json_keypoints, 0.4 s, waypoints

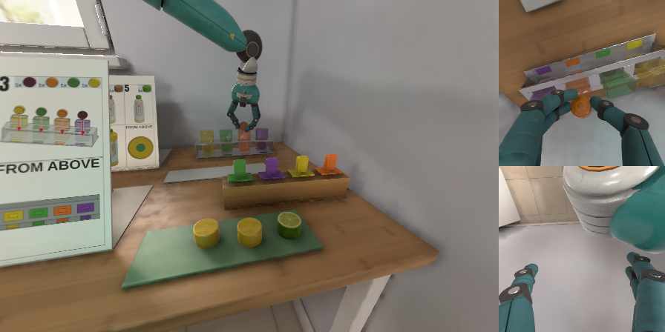R 132 -310 431, 20 -9 -97, 44 90 1, 126, tips 0 -75 146, 12 74 147, -12 74 147. L 518 562 106, 14 32 -94, -71 69 13, 21, tips 0 20 146, 12 -14 146, -12 -22 147. Base. Head 52 24. Camera 157 72 217, 57 72 -41, 78 -62 0
{"right": {"points": [107.2, -298.7, 547.5, 99.6, -375.4, 430.0, 164.0, -244.2, 431.1], "thumb": [0.0, -74.9, 145.6], "index": [11.5, 73.7, 146.7], "middle": [-11.5, 73.7, 146.7]}, "left": {"points": [501.7, 524.5, 218.4, 503.9, 576.6, 108.4, 533.0, 548.0, 103.1], "thumb": [0.0, 20.2, 145.6], "index": [11.5, -14.1, 145.5], "middle": [-11.5, -21.9, 146.9]}, "base": [0.0, 0.0, 0.000], "head": [0.900, 0.418]}

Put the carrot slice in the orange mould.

{"right": {"points": [107.3, -298.7, 547.4, 99.6, -375.3, 429.9, 164.1, -244.2, 431.1], "index": [11.5, 73.6, 146.8], "middle": [-11.5, 73.6, 146.8]}, "left": {"points": [496.9, 519.3, 229.3, 496.9, 574.0, 119.7, 531.3, 538.7, 113.3], "thumb": [0.0, 24.9, 145.9], "index": [11.5, -19.1, 145.5], "middle": [-11.5, -27.0, 147.0]}, "base": [0.1, 0.0, 0.000]}
